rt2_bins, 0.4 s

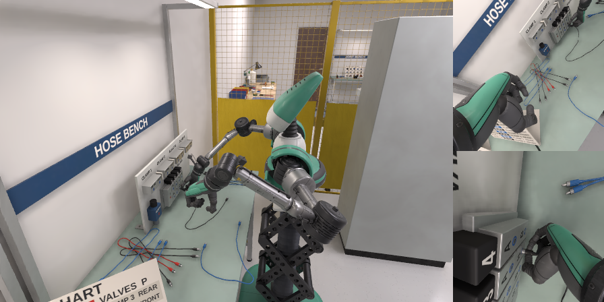R 615 -110 51, 59 67 -46, -2 -55 -83, 1, tips 16 35 106, 19 56 108, 7 45 63, -10 43 56, -22 42 51. L 290 483 380, 0 0 -100, -91 42 0, 10, tips 17 -29 107, 18 -65 108, 6 -44 74, -10 -40 66, -21 -39 60. Base. Camera 81 1137 886, 18 -90 -40, -98 -20 -1

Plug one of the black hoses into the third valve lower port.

0 128 128 129 128 128 128 240 126 117 132 126 138 132 128 128 128 128 128 128 128 128 128 128 128 128 128 128 128 229 128 128 128 128 128 128 128 128 128 128 128 128 128 128 128 128 128 128
